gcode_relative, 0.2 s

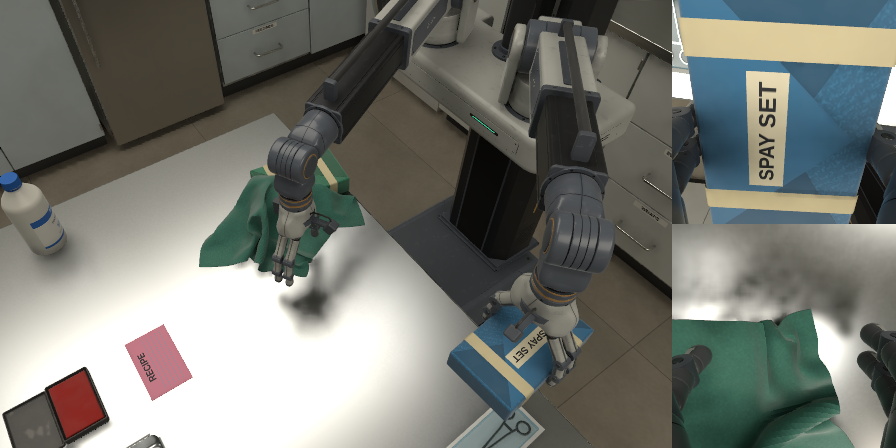R 648 144 918, 2 2 -100, 86 50 3, 112, tips 0 -64 146, 12 64 147, -12 65 147. L 511 561 1051, 0 0 -100, 9 -100 0, 109, tips 0 65 146, 12 -61 148, -12 -61 148. Camera 963 734 1810, -36 -53 -77, -82 57 0

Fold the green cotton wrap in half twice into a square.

T1 G91 G1 X-7.5 Y-8.0 Z-0.8 A-0.8 B0.4 C0.0 S96.0
T1 M100 (thumb) 0.0 1.6 -0.4
T1 M100 (index) 0.0 -5.1 -0.2
T1 M100 (middle) 0.0 -3.8 -0.3
T2 G91 G1 X0.0 Y0.0 Z0.0 A0.0 B0.0 C0.0 S93.5
